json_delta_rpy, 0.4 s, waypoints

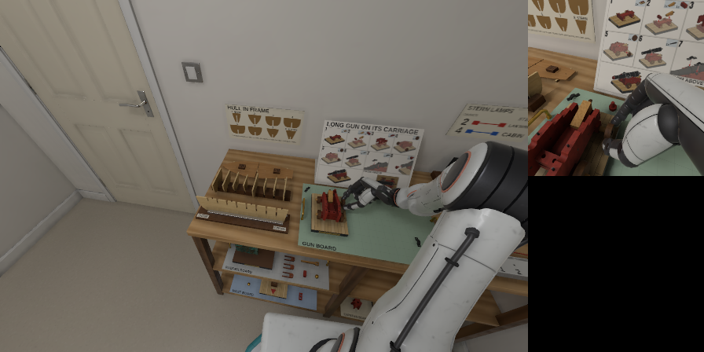R 630 -101 837, 1 54 -84, 100 0 1, 12, tips 22 43 177, 21 90 179, 9 62 94, -14 59 84, -31 57 76. Base. Camera 23 166 1538, 71 9 -70, 13 -99 0

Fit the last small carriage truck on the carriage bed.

{"arm": {"position": {"x": 0.5, "y": 9.7, "z": -0.1}, "grip": 0.00, "thumb": {"thumb_x": -0.4, "thumb_y": 5.2, "thumb_z": -1.6}, "index": {"index_x": 0.5, "index_y": -6.7, "index_z": -1.6}, "middle": {"middle_x": -0.2, "middle_y": 0.3, "middle_z": 0.3}, "ring": {"ring_x": -0.1, "ring_y": 0.0, "ring_z": 0.5}, "little": {"little_x": 0.3, "little_y": 0.5, "little_z": -0.5}}, "base": {"forward": -0.1, "left": 0.0, "turn_left": 0.0}}
